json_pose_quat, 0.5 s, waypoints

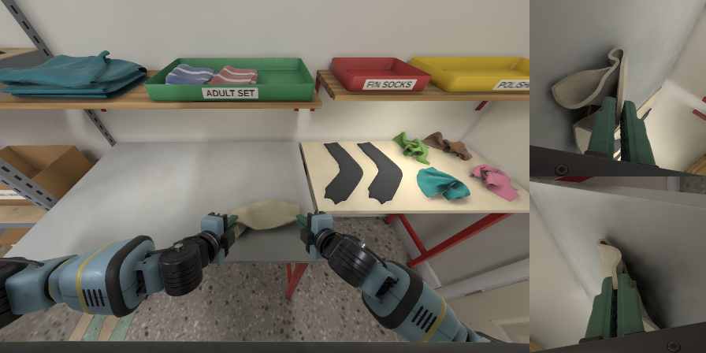R 492 -112 804, 78 31 -53, -56 0 -83, 3. L 474 94 824, 79 -31 -54, 56 0 83, 8. Base. Head 0 46. Camera 200 0 1298, 70 0 -72, 0 -100 0
{"right": {"position": [0.492, -0.112, 0.804], "rotation": [0.426, -0.669, 0.565, -0.227], "gripper": 0.003}, "left": {"position": [0.474, 0.094, 0.824], "rotation": [0.423, 0.670, 0.565, 0.231], "gripper": 0.008}, "base": [0.000, 0.000, 0.000], "head": [0.002, 0.799]}

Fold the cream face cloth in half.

{"right": {"rotation": [0.427, -0.668, 0.566, -0.227], "gripper": 0.000}, "left": {"position": [0.473, 0.094, 0.822], "rotation": [0.424, 0.669, 0.565, 0.230], "gripper": 0.007}, "head": [0.002, 0.800]}
